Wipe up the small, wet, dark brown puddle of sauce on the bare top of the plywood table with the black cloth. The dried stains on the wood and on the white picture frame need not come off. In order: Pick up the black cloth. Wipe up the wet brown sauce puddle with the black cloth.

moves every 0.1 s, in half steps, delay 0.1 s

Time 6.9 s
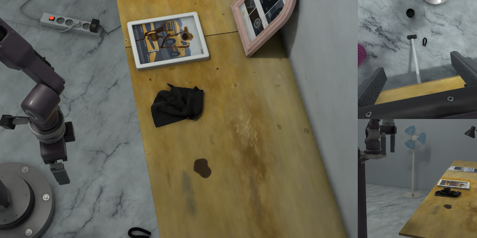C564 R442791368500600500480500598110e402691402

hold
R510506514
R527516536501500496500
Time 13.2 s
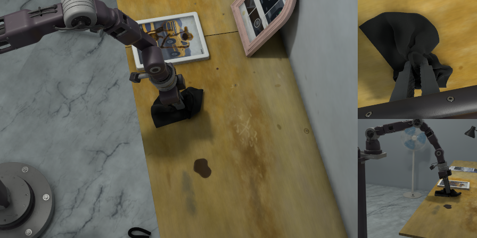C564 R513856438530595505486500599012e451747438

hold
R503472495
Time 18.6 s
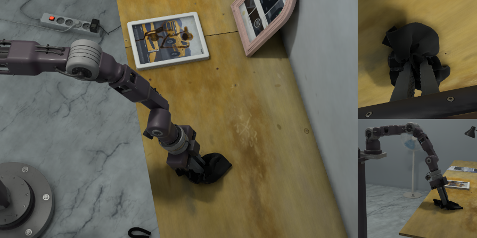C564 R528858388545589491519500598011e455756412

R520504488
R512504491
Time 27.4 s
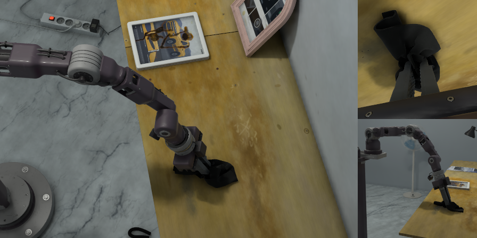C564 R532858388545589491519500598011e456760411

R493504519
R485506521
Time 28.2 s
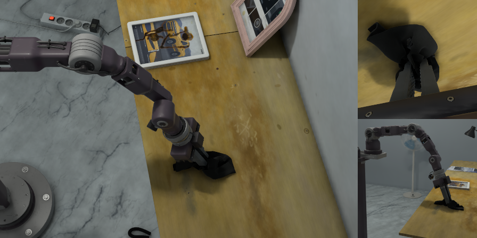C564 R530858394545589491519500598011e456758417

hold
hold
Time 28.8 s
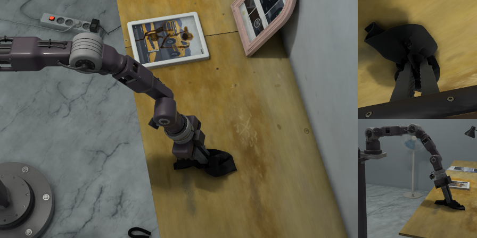C564 R531858395545589491519500598011e456759418

R495448512
R487426527501496502500
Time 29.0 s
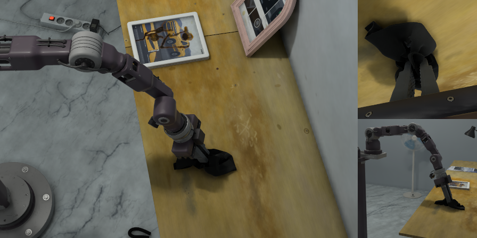C564 R530855396545589491519500598011e456757418

R476420542500490506500
R466426563500486508500
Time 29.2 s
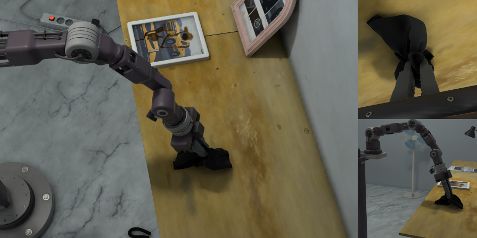C564 R529848399545589492517500599011e454750419

R457438578501482510500
R450452588501480512500
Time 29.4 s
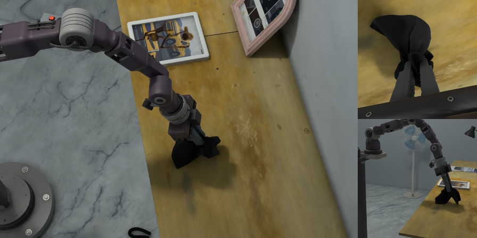C564 R525841405543590494512501599011e452742422

R446464591501480512500
R447476593501482512500
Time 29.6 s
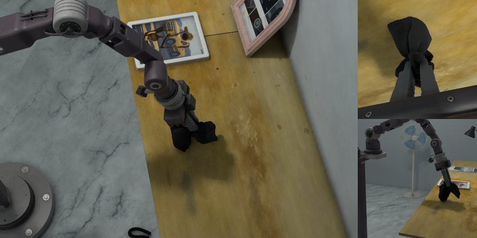C564 R520836414540592497506501600011e449735426

R450484590501482510500
R455490579500486508500
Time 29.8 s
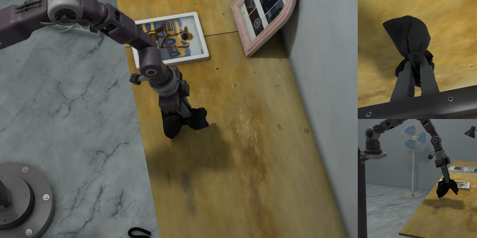C564 R515834423537593499500501600011e447731431

R463496562500490506500
R477498537501494504500
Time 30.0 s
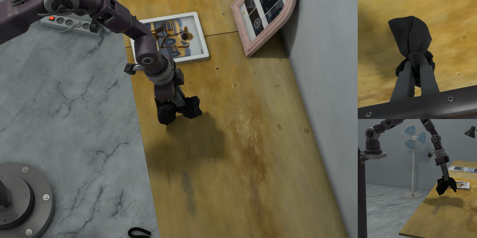C564 R511833430535594501496501600011e444728435

hold
R499500502
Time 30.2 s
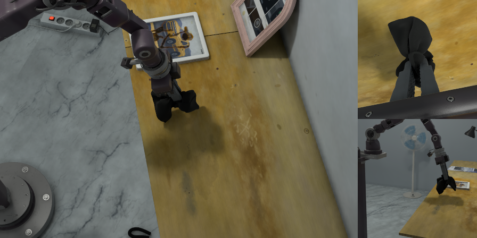C564 R509833433534594501494501600011e443727438

hold
hold
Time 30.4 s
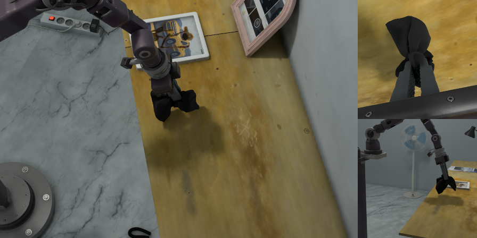C564 R509833433534594502494500600011e443727437

hold
hold
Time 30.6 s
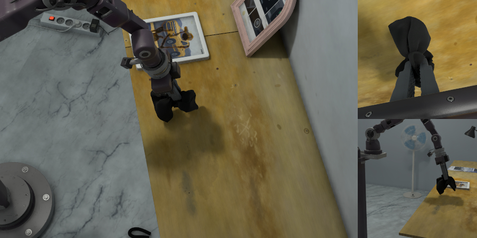C564 R509833433534594502494500600011e443727437

hold
hold
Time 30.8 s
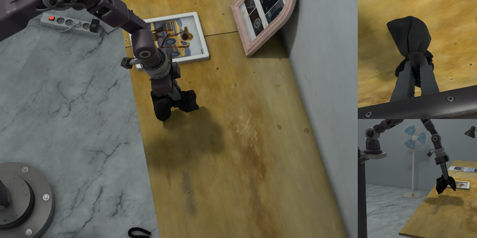C564 R509833433534594502494500600011e443727437

hold
hold
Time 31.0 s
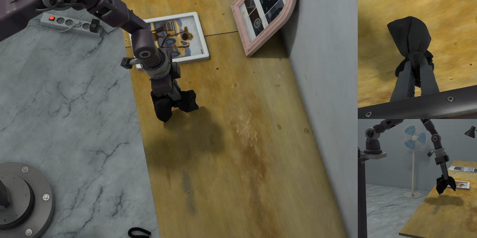C564 R509833433534594502494500600011e443727437

hold
hold
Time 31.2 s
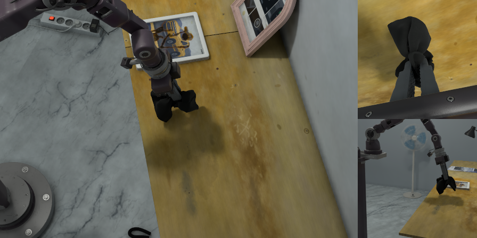C564 R509833433534594502494500600011e443727437

hold
hold
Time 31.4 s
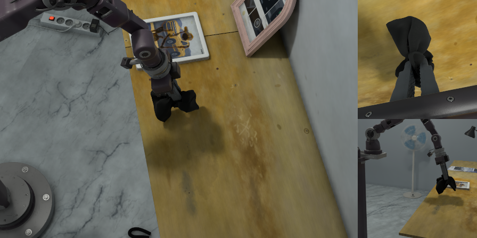C564 R509833433534594502494500600011e443727437

hold
hold
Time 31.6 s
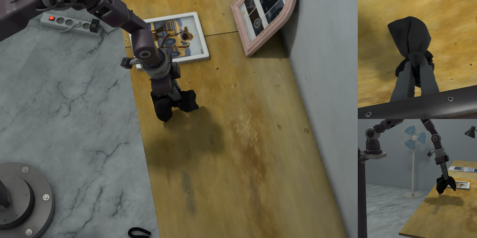C564 R509833433534594502494500600011e443727437

hold
hold
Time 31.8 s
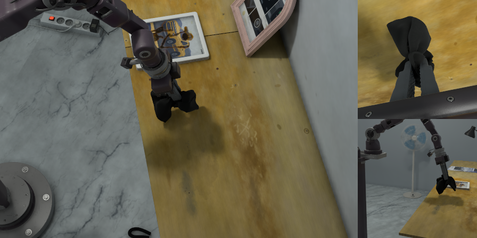C564 R509833433534594502494500600011e443727437

hold
hold
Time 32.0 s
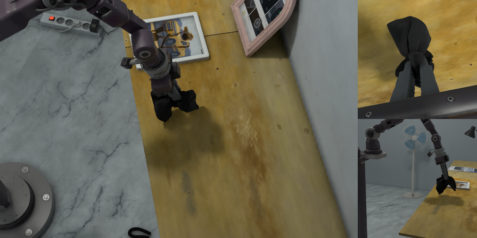C564 R509833433534594502494500600011e443727437

hold
R499522511501494502500
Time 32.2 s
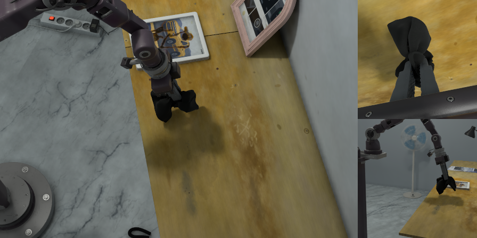C564 R509833433534594502494500600011e443727437

R500546521499490504500
R502566522500488506500
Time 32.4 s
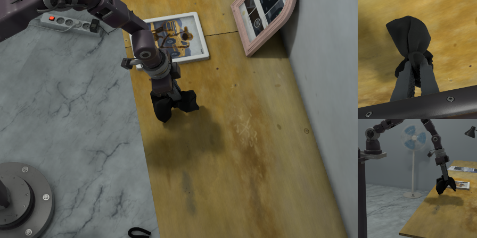C564 R509836434533594502492500600011e443727437

R509572518500488506500
R513568511
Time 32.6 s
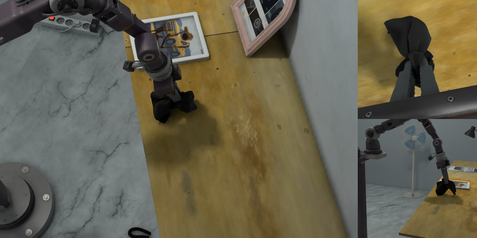C564 R510842436530595503488500599011e446732438

R515560508
R512548505
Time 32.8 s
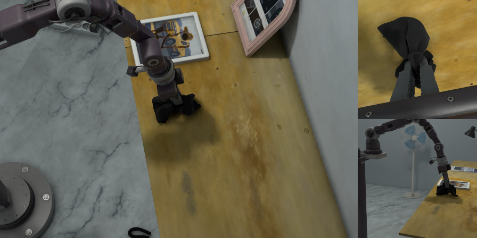C564 R511849437529596504486500599011e449739438

R509536504500500500540
R507520502500498500540
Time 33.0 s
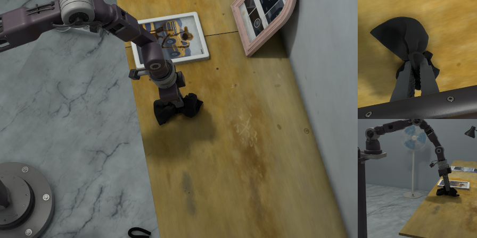C564 R512854438529596504486500599011e450743438

R502508501500498500540
R500500500502500499540
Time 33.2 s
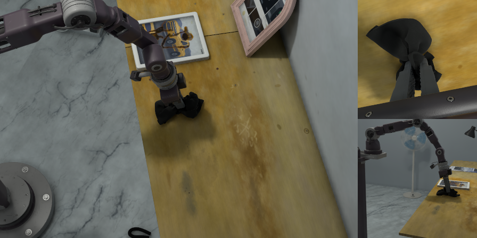C564 R513855438529596504486500599011e451746438

R500500500502500499540
R500500500500500500532
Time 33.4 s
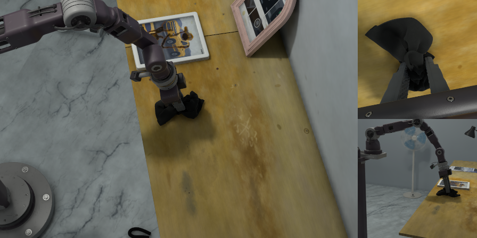C564 R513855438529596504486500599039e451746438

hold
hold
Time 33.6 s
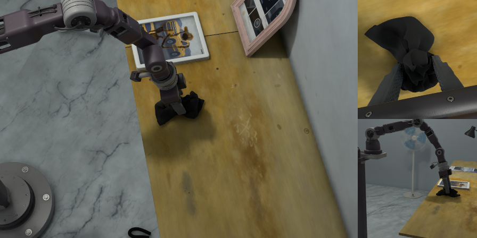C564 R513855438529596504486500599051e451746438

hold
hold
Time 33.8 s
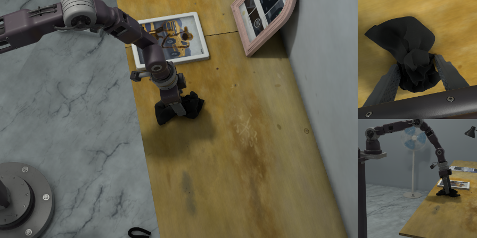C564 R513855438529596504486500599060e451746438

hold
hold
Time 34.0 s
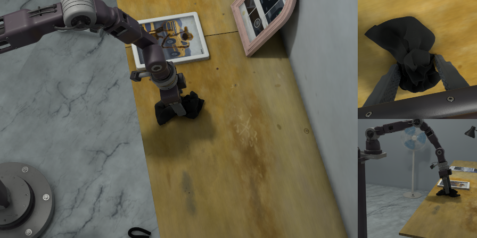C564 R513855438529596504486500599060e451746438

R495474497
R489448497499500498540
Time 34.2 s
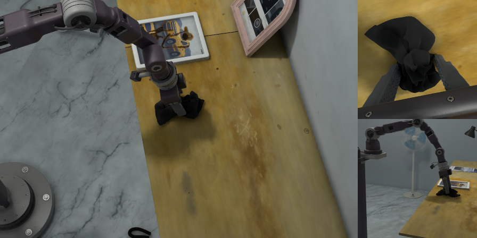C564 R513855438529596504486500599060e451746438

R481426497499500498540
R470422498500500500540
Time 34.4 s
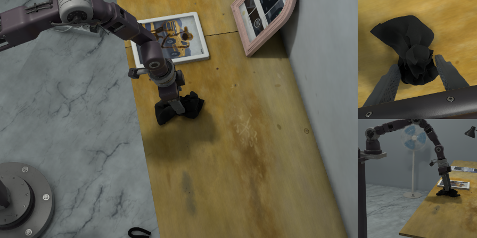C564 R511849437530595504486500599062e450742438

R459418495501500502538
R448420493
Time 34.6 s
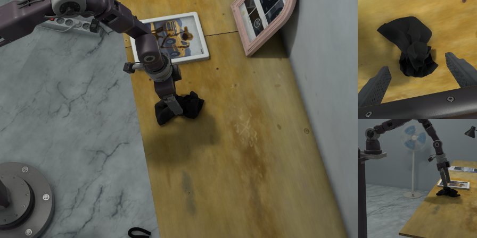C564 R509843437530595504486500599094e447734438

R442428491500500500500
R442440491
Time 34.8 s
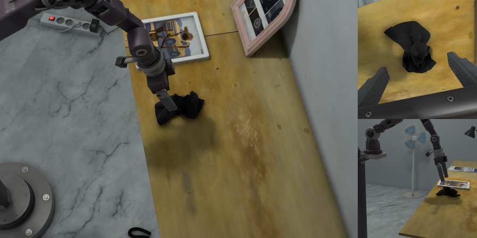C564 R503833436530595504486500599105e442726437

R446454492
R455466494
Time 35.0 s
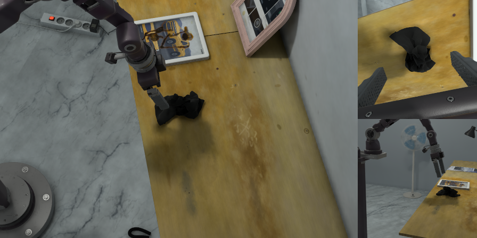C564 R499829436531595504486500599110e438718437

R472482495
hold
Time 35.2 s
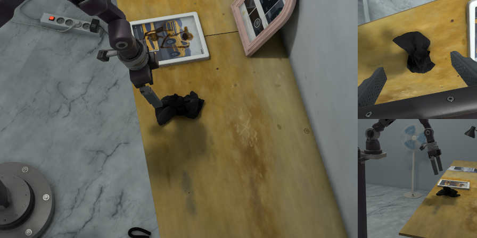C564 R493824435531595504486500599110e434714437

hold
hold
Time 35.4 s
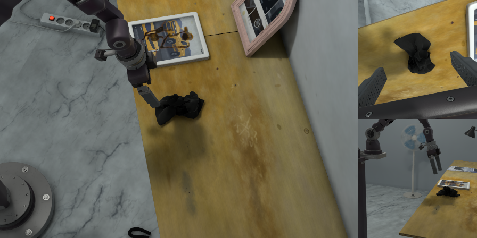C564 R493824435530595504486500599110e433713437

hold
hold
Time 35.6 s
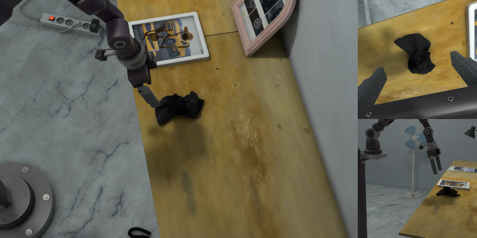C564 R493824435530595504486500599110e433713437

hold
hold
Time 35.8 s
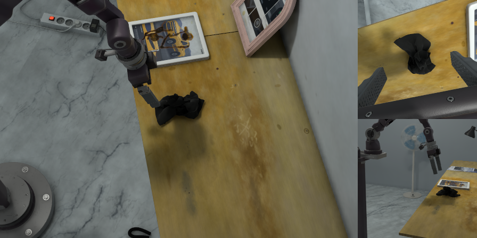C564 R493824435530595504486500599110e433713437

hold
hold
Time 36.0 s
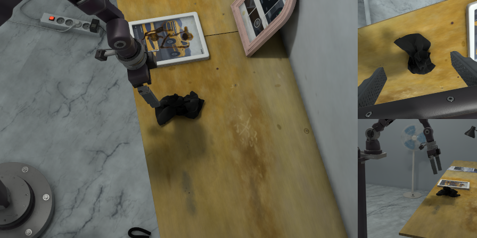C564 R493824435530595504486500599110e433713437

hold
hold
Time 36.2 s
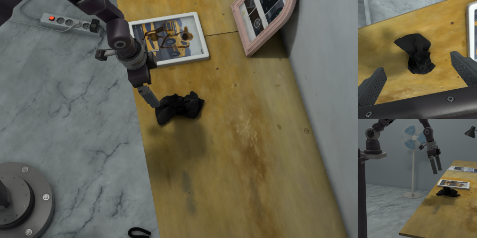C564 R493824435530595504486500599110e433713437

hold
R498500501
